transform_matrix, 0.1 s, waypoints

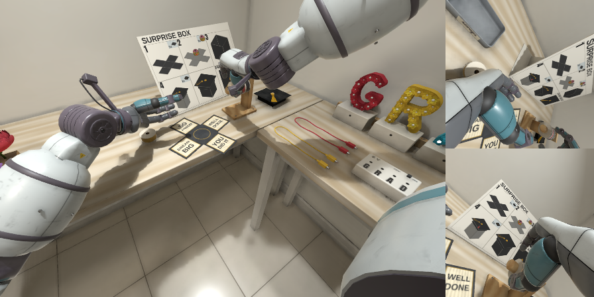R 717 -469 150, 46 -30 -84, 86 -8 50, 40, tips 22 17 153, 21 99 155, 8 54 93. L 759 -263 123, -9 -100 0, -71 6 71, 84, tips 22 -6 154, 30 -110 155, 6 -110 154. Camera 242 -52 435, 57 -46 -69, -63 -78 0
right matrix: 0.218 0.862 0.458 0.717 0.949 -0.078 -0.304 -0.469 -0.226 0.501 -0.836 0.150; gripper: 0.040; thumb: 0.022 0.017 0.153; index: 0.021 0.099 0.155; middle: 0.008 0.054 0.093
left matrix: 0.703 -0.706 -0.087 0.759 -0.063 0.061 -0.996 -0.263 0.709 0.705 -0.001 0.123; gripper: 0.084; thumb: 0.022 -0.006 0.154; index: 0.030 -0.110 0.155; middle: 0.006 -0.110 0.154

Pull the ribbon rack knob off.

right matrix: 0.215 0.865 0.453 0.730 0.951 -0.080 -0.299 -0.479 -0.223 0.495 -0.840 0.126; thumb: 0.022 0.016 0.154; middle: 0.008 0.055 0.093
left matrix: 0.703 -0.706 -0.088 0.759 -0.063 0.061 -0.996 -0.263 0.709 0.705 -0.001 0.123; gripper: 0.083; thumb: 0.022 -0.005 0.154
